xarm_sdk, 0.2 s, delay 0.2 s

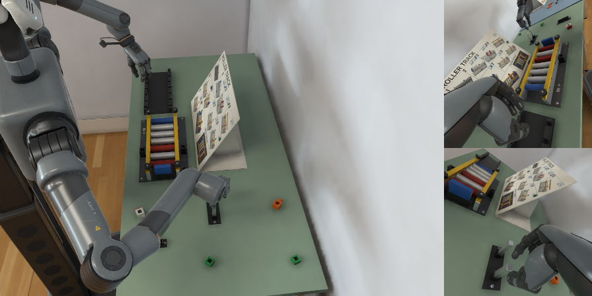R 466 -245 887, 0 -1 -100, 62 79 -1, 12, tips 17 26 124, 25 65 125, 6 44 75, -13 41 67. L 410 418 954, 1 0 -100, -49 87 -1, 24, tips 17 -27 123, 25 -67 125, 6 -67 125, -13 -40 67. Base. Camera 169 -945 1932, 29 63 -72, 91 -41 1
right.set_servo_cartesian([466.2, -244.6, 886.8, -179.6, 0.1, 141.9])
right.set_gripper_position(103)
right.move_thumb(16.6, 26.4, 123.7)
right.move_index(25.2, 65.3, 125.2)
right.move_middle(5.6, 43.8, 75.3)
right.move_ring(-13.1, 40.7, 67.0)
left.set_servo_cartesian([410.0, 417.8, 953.7, -179.5, 0.3, -150.6])
left.set_gripper_position(209)
left.move_thumb(16.9, -26.8, 123.3)
left.move_index(25.3, -66.8, 124.5)
left.move_middle(5.6, -67.0, 124.9)
left.move_ring(-13.1, -40.0, 66.5)
base.move(0.0, 0.0, 0.0)

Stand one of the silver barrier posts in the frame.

right.set_servo_cartesian([466.4, -244.2, 883.0, -179.6, 0.1, 142.0])
right.set_gripper_position(102)
right.move_thumb(16.7, 26.5, 123.6)
right.move_index(25.3, 65.5, 125.2)
right.move_middle(5.6, 43.8, 75.0)
right.move_ring(-13.2, 40.4, 66.9)
left.set_servo_cartesian([409.8, 417.9, 953.6, -179.6, 0.3, -150.6])
left.set_gripper_position(213)
left.move_thumb(16.9, -26.1, 123.3)
left.move_index(24.9, -66.9, 124.5)
left.move_ring(-13.2, -40.0, 66.6)
